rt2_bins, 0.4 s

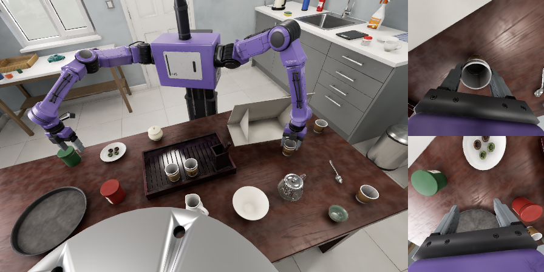R 616 -424 204, 0 0 -100, -12 99 0, 78. L 277 591 67, 0 0 -100, 23 97 0, 61. Base. Camera 1025 382 834, -67 -23 -70, -25 96 -8

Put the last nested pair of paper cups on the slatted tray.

0 128 128 128 128 128 128 43 129 128 190 127 129 120 97 128 128 128
